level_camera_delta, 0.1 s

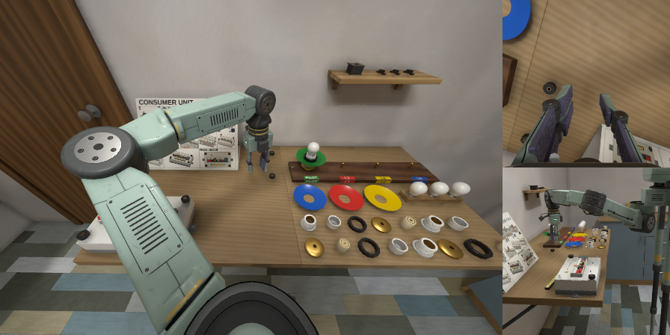R 21 419 468, 0 100 -1, -92 -1 -40, 39. Base. Head 0 42. Camera 515, 0 67 74, 100 0 0

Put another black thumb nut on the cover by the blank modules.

R536518521501484500500 B500500500
